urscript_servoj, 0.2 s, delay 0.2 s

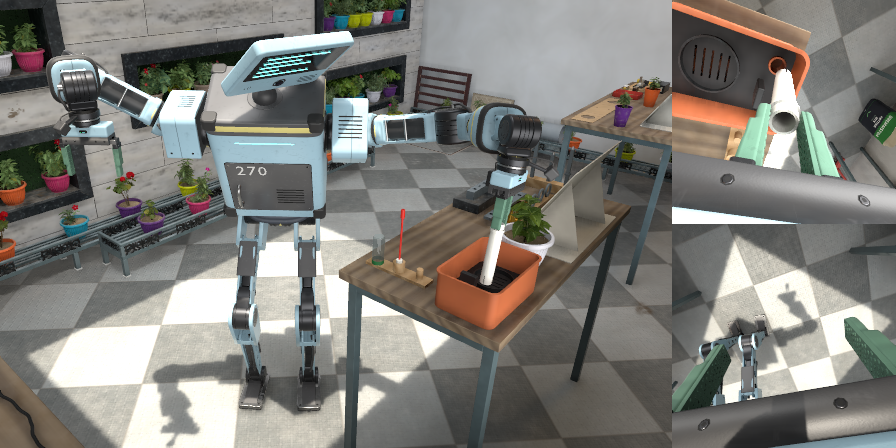R joints 15 123 30 108 124 -91 31, 419 -388 306, 0 0 -100, 0 -100 0, 110. L joints -35 121 74 50 102 -97 46, 564 585 257, 12 -9 -99, 81 -56 15, 27. Torso joints 380. Base. Camera 1705 228 807, -90 -1 -44, -2 100 1
servoj([0.2536, 2.1395, 0.5261, 1.8831, 2.1599, -1.5951, 0.5426]) # right
rq_move(0) # right
servoj([-0.6176, 2.1140, 1.2976, 0.8653, 1.7874, -1.7002, 0.8037]) # left
rq_move(193) # left
set_torso([0.380])
set_base([0.000, 0.000, 0.0000])

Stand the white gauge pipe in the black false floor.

servoj([0.2532, 2.1387, 0.5258, 1.8824, 2.1598, -1.5954, 0.5417]) # right
servoj([-0.6830, 1.9518, 1.2971, 1.0499, 1.8343, -1.5228, 0.8182]) # left
rq_move(255) # left
set_base([0.000, 0.000, 0.0002])
